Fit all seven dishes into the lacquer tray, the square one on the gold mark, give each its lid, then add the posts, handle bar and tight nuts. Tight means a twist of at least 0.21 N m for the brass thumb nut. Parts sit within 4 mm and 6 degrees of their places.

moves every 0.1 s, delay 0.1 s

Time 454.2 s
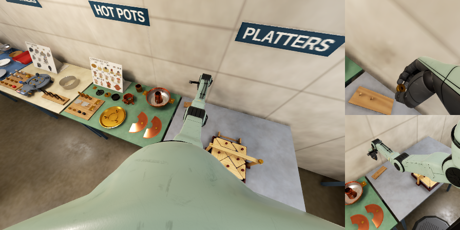C557 R562687434500600500528500596018t520536648i531573650m508573649r486551567e527619324

B499500500
B492500500
B481500501
B469500501
R500495495 B459500501
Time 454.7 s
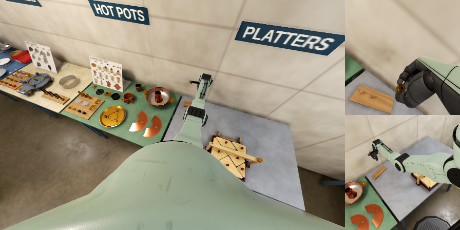C558 R562688433500600499528501596018t520536648i531573650m508573649r486551567e527619322

B451500501
B447500502
B445500502
B446500501
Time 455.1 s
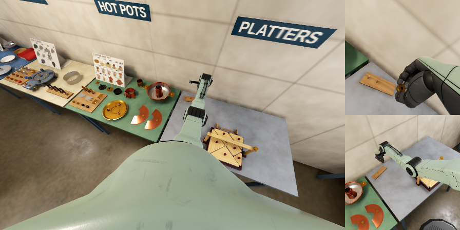C557 R562687434500600500528500596018t520536648i531573650m508573649r486551567e527619324

B449500501
B456500501
B464500500
B475500500
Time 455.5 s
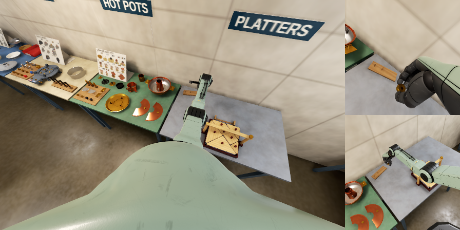C557 R562686434500600500528500596018t520536648i531573650m508573649r486551567e527619324

B487500500
hold
hold
hold
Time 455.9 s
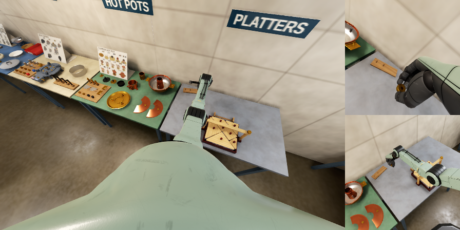C557 R562686434500600500528500596018t520536648i531573649m508573649r486551567e527619324

hold
hold
hold
hold
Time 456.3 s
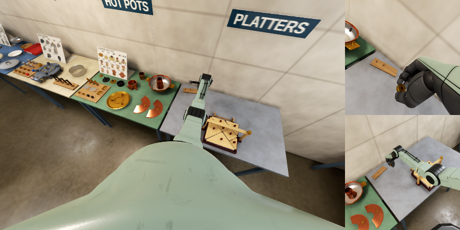C557 R562687434500600500528500596018t520536648i531573650m508573649r486551567e527619324

hold
Rt500515496m500492497
hold
R500499498500499500500
